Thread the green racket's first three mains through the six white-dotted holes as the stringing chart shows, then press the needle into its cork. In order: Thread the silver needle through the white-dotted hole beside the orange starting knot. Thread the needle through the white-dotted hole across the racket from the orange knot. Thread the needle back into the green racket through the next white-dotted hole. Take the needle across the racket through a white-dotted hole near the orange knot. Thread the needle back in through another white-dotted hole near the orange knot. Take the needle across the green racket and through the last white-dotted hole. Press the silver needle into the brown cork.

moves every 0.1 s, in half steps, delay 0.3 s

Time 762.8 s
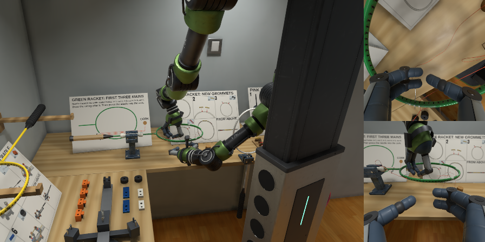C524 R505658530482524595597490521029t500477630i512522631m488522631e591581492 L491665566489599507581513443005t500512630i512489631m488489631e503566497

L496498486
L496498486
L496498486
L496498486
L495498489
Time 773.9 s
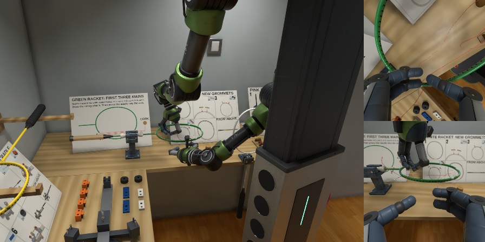C524 R505658530482524595597490521029t500477630i512522631m488522631e591581492 L488658561489599507581513443006t500512629i512489631m488489631e504572488

hold
hold
hold
hold
hold
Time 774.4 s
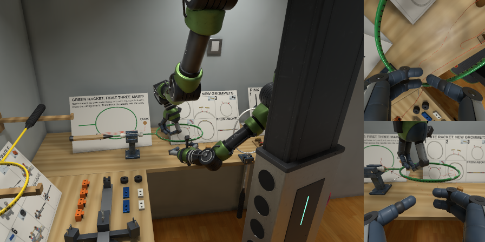C524 R505658530482524595597490521029t500477630i512522631m488522631e591581492 L488658561489599507581513443006t500512629i512489631m488489631e504572488

hold
hold
hold
hold
hold
hold
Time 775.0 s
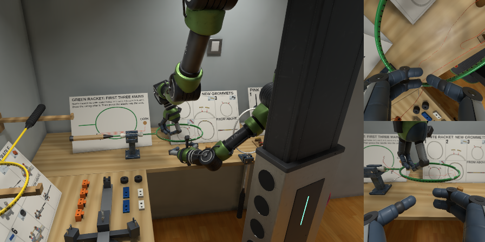C524 R505658530482524595597490521029t500477630i512522631m488522631e591581492 L488658561489599507581513443006t500512629i512489631m488489631e504572488

hold
hold
hold
hold
hold
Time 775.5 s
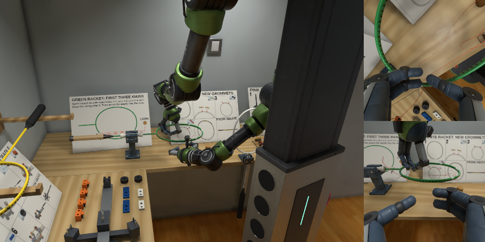C524 R505658530482524595597490521029t500477630i512522631m488522631e591581492 L488658561489599507581513443006t500512629i512489631m488489631e504572488

hold
hold
hold
hold
hold
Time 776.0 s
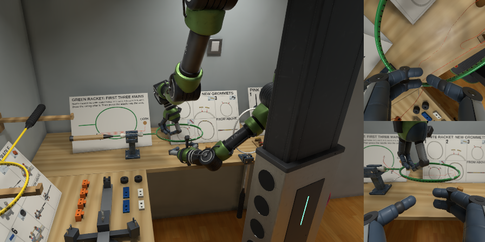C524 R505658530482524595597490521029t500477630i512522631m488522631e591581492 L488658561489599507581513443006t500512629i512489631m488489631e504572488

hold
hold
hold
hold
hold
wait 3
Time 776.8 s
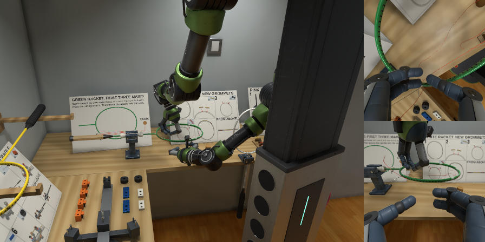C524 R505658530482524595597490521029t500477630i512522631m488522631e591581492 L488658561489599507581513443006t500512629i512489631m488489631e504572488

hold
hold
hold
hold
hold
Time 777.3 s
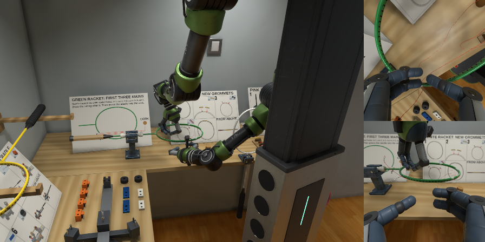C524 R505658530482524595597490521029t500477630i512522631m488522631e591581492 L488658561489599507581513443006t500512629i512489631m488489631e504572488

hold
hold
hold
hold
hold
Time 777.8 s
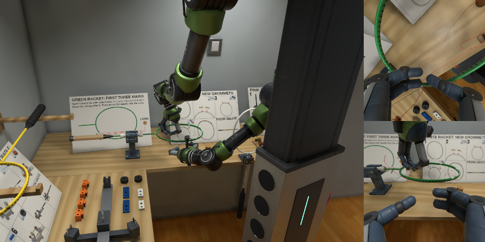C524 R505658530482524595597490521029t500477630i512522631m488522631e591581492 L488658561489599507581513443006t500512629i512489631m488489631e504572488

hold
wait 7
L504496493t500501500i500499500m500499500
L507490486502500499500
L512484474504500501500
L514480465509500502500
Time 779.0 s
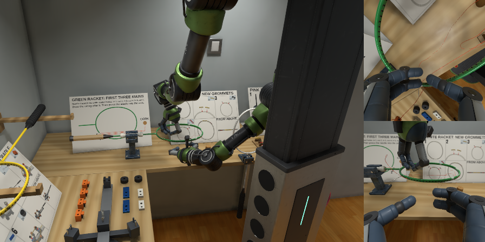C524 R505658530482524595597490521029t500477630i512522631m488522631e591581492 L488658561489599507581513443006t500512629i512489631m488489631e504572488

L507480457509500502500
L499482449511502501500
L488488445511502501500
L479494443509502502500
L476498446509500502500
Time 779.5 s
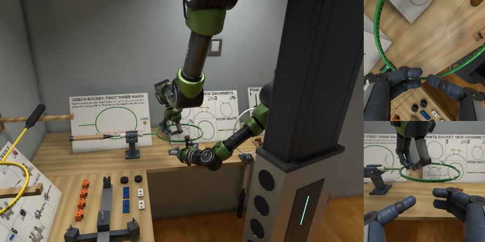C524 R505658530482524595597490521029t500477630i512522631m488522631e591581492 L490655556489599510581515444008t500513629i512488631m488488631e507576479

L472500447509500504500
L467506453
L465512460
L461518469
L461524479
